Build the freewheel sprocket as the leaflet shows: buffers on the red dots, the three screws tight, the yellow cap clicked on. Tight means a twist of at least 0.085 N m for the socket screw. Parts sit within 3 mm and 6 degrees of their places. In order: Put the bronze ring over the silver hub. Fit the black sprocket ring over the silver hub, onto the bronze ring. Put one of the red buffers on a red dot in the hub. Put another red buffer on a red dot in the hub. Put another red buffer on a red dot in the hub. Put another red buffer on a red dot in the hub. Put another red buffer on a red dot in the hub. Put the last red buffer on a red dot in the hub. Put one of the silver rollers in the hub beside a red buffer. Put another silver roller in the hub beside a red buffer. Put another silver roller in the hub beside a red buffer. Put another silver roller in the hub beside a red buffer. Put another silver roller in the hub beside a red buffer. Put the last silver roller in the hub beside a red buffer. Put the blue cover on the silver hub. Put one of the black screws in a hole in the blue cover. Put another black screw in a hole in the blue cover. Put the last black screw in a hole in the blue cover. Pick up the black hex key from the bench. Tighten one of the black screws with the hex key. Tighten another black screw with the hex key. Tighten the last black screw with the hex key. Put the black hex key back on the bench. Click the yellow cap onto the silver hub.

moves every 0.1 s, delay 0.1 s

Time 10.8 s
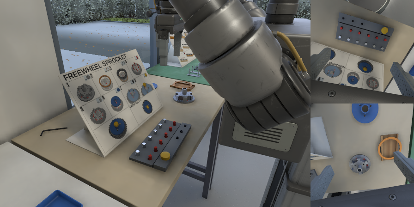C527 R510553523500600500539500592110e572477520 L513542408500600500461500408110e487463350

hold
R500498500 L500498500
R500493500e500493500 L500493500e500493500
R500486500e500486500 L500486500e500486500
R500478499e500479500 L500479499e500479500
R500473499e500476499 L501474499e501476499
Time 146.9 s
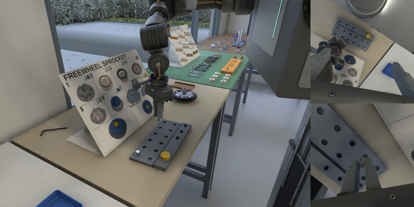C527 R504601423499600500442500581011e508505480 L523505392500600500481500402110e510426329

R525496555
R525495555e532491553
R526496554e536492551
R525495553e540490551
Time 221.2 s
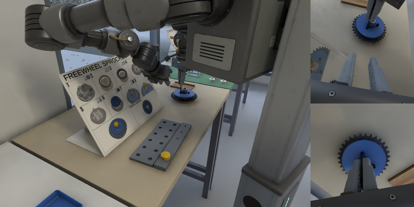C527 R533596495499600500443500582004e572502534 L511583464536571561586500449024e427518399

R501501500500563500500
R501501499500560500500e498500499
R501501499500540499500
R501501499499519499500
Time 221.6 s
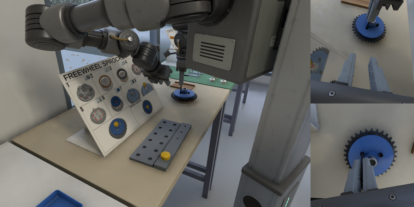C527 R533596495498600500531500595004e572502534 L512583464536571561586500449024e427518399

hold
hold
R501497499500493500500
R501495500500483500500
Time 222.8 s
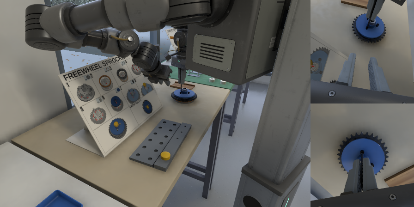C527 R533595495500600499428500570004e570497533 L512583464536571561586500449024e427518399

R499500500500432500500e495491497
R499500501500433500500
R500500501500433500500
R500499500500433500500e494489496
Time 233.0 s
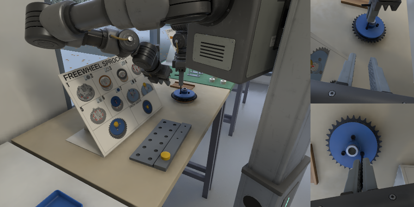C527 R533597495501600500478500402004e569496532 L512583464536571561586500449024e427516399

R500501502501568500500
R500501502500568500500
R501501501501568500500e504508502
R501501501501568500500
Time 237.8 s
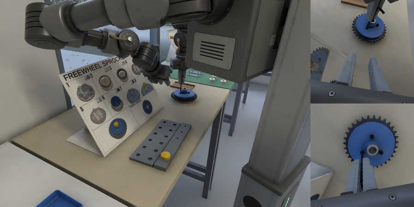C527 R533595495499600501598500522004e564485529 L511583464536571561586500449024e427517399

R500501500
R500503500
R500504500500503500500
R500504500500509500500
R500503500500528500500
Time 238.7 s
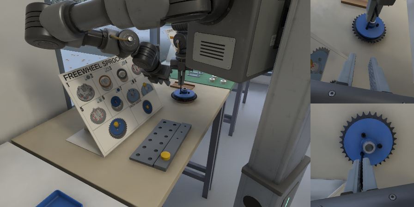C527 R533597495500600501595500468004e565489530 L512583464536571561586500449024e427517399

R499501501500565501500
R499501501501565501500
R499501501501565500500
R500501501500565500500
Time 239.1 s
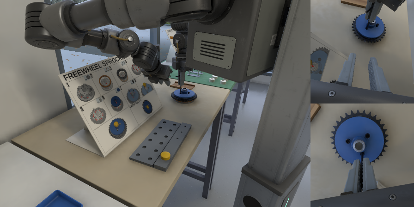C527 R533597495501600500538500408004e567493531 L512583464536571561586500449024e427517399

R500501501500565501500e506509504 Le500500501
R500501501501566501500
R500501501501565500500
R500501502500565500500
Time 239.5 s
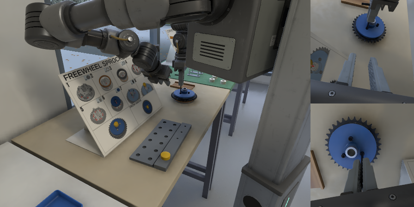C527 R533597495501600500455500411004e569496533 L512583464536571561586500449024e427517399

R501501501500565500500e505507503
R501501501501565500500
R501501501501565500500
R501501501501565499500
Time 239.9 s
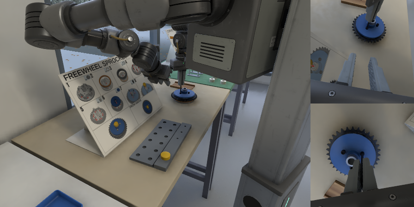C527 R533597495500600499403500475004e571499534 L512583464536571561586500449024e427517399

R501501501500565500500
R501501501500565500500e502502501
R501501501500565500500e498495499
R501501500500565499500
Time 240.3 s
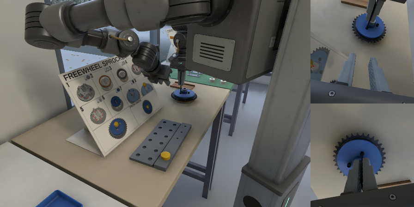C527 R533597495499600499418500557004e573503535 L511583464536571561586500449024e427517399

R501501500500562499500
R501501500500541499500
R501501500500519500500
hold
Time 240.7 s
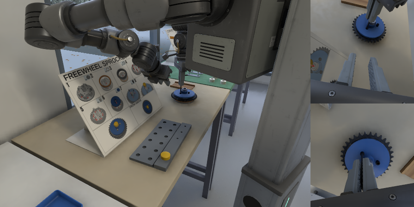C527 R533597495499600499479501598004e573503535 L511583464536571561586500449024e427517399

hold
hold
R501501500500513499500e498499499
R501501500500524499500
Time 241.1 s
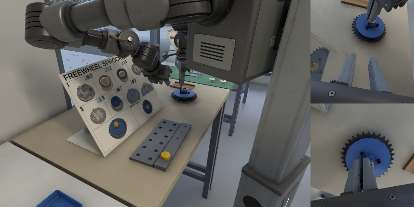C527 R533597495499600499483500599004e573504535 L512583464536571561586500449024e427517399

R501501500500522499500
hold
R501501500500502500500
hold
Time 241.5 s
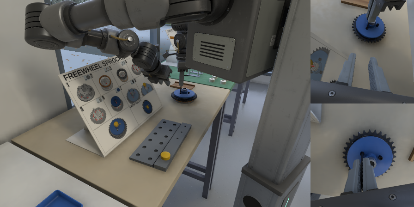C527 R533597495499600500507500600004e573504534 L511583464536571561586500449024e427517399

hold
R501501500500513499500e499499500
R501501500500524499500e496491499
R501501500500522499500
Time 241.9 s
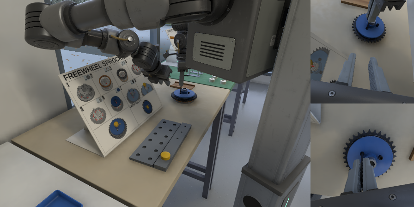C527 R533597495499600500512500599004e573504534 L511583464536571561586500449024e427517399

hold
hold
hold
R501497500500493500500
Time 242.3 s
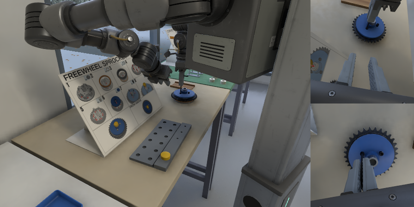C527 R533597495499600500531500595004e572502534 L511583464536571561586500449024e427517399

R501495500500484500500
R500495500500468500500e498489499
R500497500500455500500e496489498
R500499500500446500500
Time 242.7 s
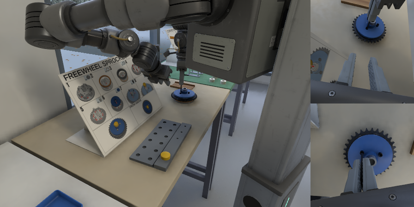C527 R533596495499600500513500599004e572500534 L512583464536571561586500449024e427517399

R500499500500445500500
R500499501500444500500
R500500501500447500500e496491498
R500500500500464500500
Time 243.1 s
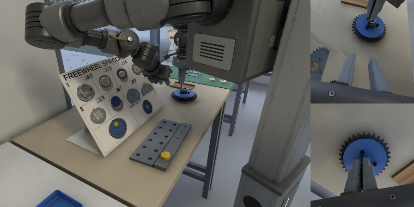C527 R533595495499600499445500583004e571497534 L511583464536571561586500449024e427517399

R500500500500484500500
R500500500
hold
hold
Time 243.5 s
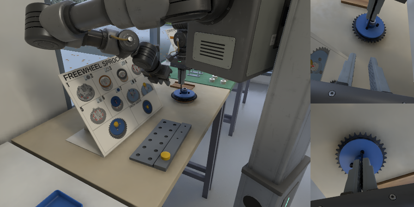C527 R533595495500600499421500562004e570495533 L511583464536571561586500449024e427517399

R500501500
R500503500
R500504499500503500500
R500504499500509500500
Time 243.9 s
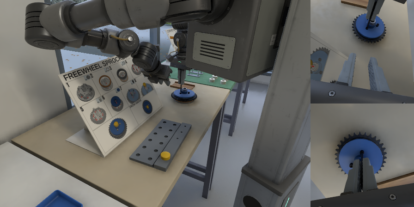C527 R533596495500600499421500562004e570496533 L512583464536571561586500449024e427517399

R500503499500526500500
R501502500500540500500
R501501500500534500500
R501501500500517500500
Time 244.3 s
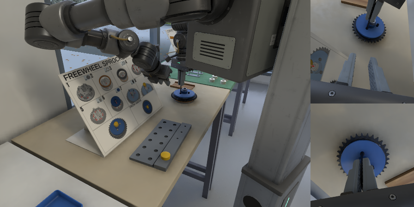C527 R533597495499600499442500582004e570498534 L511583464536571561586500449024e427517399

hold
hold
hold
R501501500500513499500
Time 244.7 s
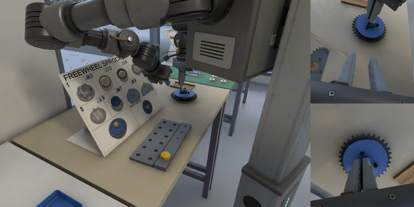C527 R533597495499600499455500589004e571499534 L512583464536571561586500449024e427517399

R501501500500524499500
R501501500500522500500
R501501500500511500500
hold
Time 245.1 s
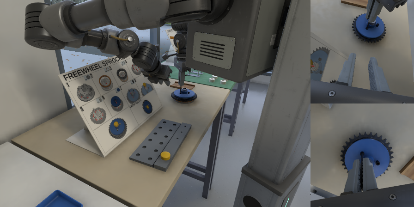C527 R533597495499600499476500597004e571500534 L511583464536571561586500449024e427517399

hold
hold
R501501500500513499500e499498500
R501501500500524500500
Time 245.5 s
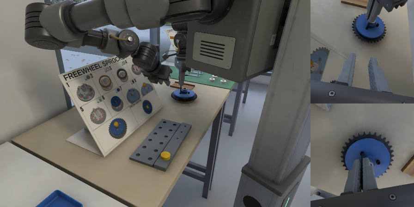C527 R533597495499600499478500598004e571500534 L512583464536571561586500449024e427517399

R501501500500522500500
hold
hold
hold
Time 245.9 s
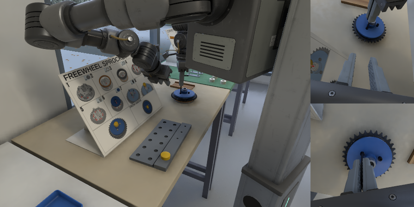C527 R533597495499600500502500600004e571500534 L511583464536571561586500449024e427517399

R501501500500514499500
R501501500500525499500
R501501500500523499500
hold
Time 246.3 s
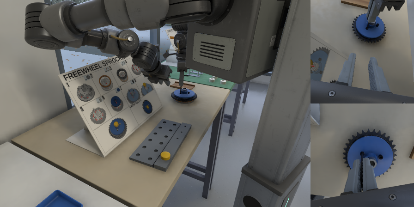C527 R533597495499600500517500599004e571501534 L511583464536571561586500449024e427517399

hold
R501501500500500500500
hold
hold
R501497500500493500500
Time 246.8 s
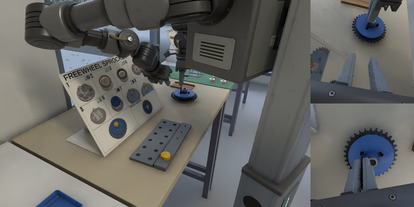C527 R533597495499600500527500596004e572502534 L511583464536571561586500449024e427517399

R501495500500484500500
R500494500500468500500e497488499
R500497500500455500500
R500499500500446500500
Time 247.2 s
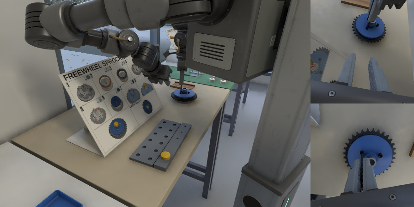C527 R533596495499600500508500600004e572500534 L512583464536571561586500449024e427517399

R500500501500445500500
R500500501500444500500
R500500500500448500500e495491497
R500500500500464500500
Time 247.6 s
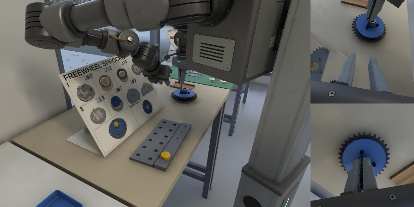C527 R533595495499600499440500580004e571497534 L511583464536571561586500449024e427517399

hold
hold
hold
hold
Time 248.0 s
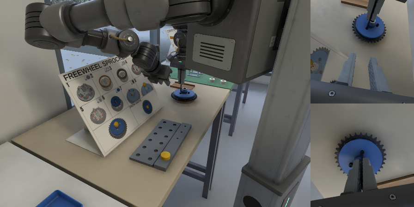C527 R533595495500600499418500557004e570495533 L511583464536571561586500449024e427517399

R500501500
R500503500
R500504499500503500500
R500504500500509500500
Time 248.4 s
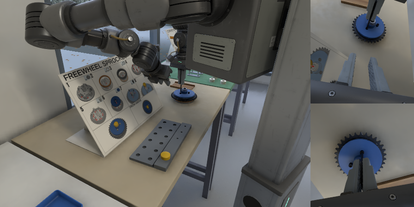C527 R533596495500600499418500558004e570496533 L512583464536571561586500449024e427517399

R500502500500526500500
R501501500500540500500
R501501500500534500500
hold
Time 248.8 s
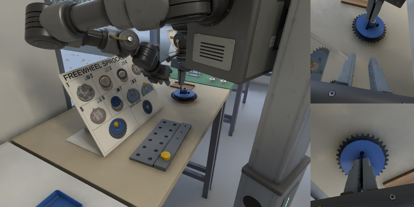C527 R533597495499600499438500579004e571498534 L511583464536571561586500449024e427517399

R501501500500503499500
hold
hold
R501501500500513500500
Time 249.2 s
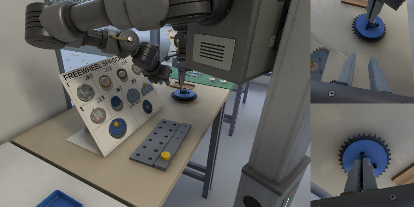C527 R533597495499600499450500587004e571499534 L511583464536571561586500449024e427517399

R501501500500525500500
R501501500500522499500
R501501500500510499500
hold
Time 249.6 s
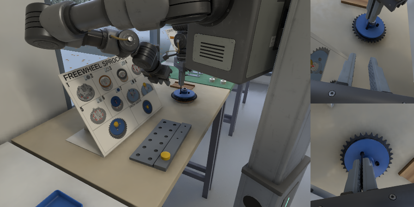C527 R533597495499600499471500596004e571500534 L512583464536571561586500449024e427517399

hold
R501501500500513500500e498498499
R501501500500525500500
R501501500500523500500
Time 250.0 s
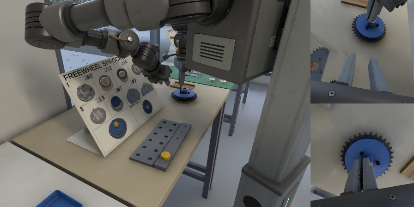C527 R533597495499600499477500597004e571500534 L511583464536571561586500449024e427517399

hold
hold
hold
R501500500500513499500
